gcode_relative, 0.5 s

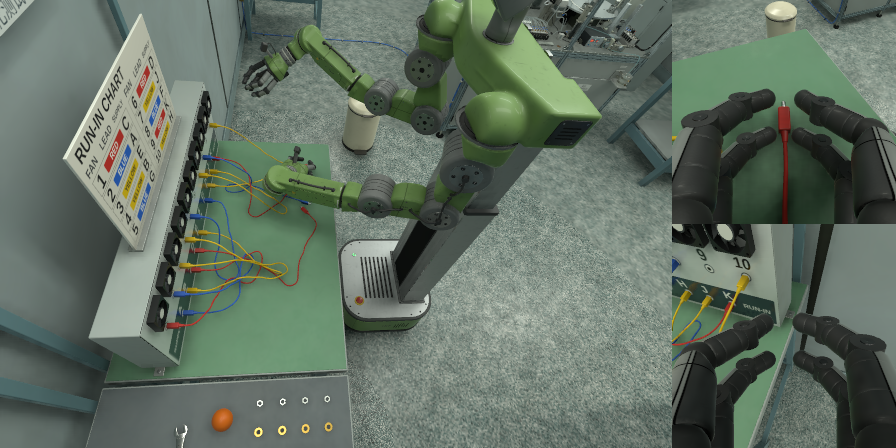R 618 -345 218, 78 28 -56, 34 -94 -1, 15, tips 18 -16 147, 18 15 147, -18 16 146, -18 -16 147. L 429 -163 27, -35 -77 -53, -91 41 0, 15, tips 18 16 146, 18 -15 146, -18 -14 146, -18 15 146. Base. Camera 472 711 941, -13 -55 -82, -99 7 11

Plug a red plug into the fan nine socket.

T1 G91 G1 X0.0 Y0.0 Z0.0 A0.0 B0.0 C0.0 S14.9
T2 G91 G1 X0.0 Y0.0 Z0.0 A0.0 B0.0 C0.0 S2.9
T2 M100 (thumb) 0.0 -7.2 0.0
T2 M100 (index) 0.0 6.7 0.0
T2 M100 (middle) 0.0 6.8 -0.4
T2 M100 (ring) 0.0 -6.3 -0.1
